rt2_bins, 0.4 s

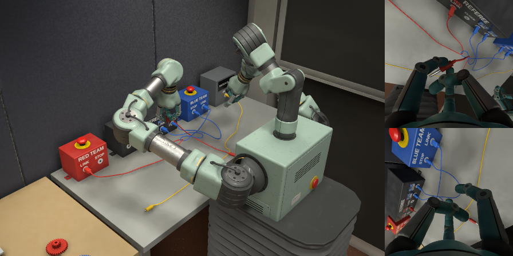R 504 -336 170, 50 0 -87, -87 0 -50, 33, tips 0 28 102, 20 11 146, -19 12 147. L 533 5 216, 25 -15 -96, 82 -50 29, 19, tips 0 -28 101, 12 -3 147, -12 -4 147. Base. Camera -485 952 1027, 58 -62 -53, -73 -69 1

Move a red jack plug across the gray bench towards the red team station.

0 128 128 128 128 128 128 196 128 128 128 128 128 128 128 128 128 134 180 144 127 126 110 247 128 128 128 128 128 128 128 128 128 128 128 128
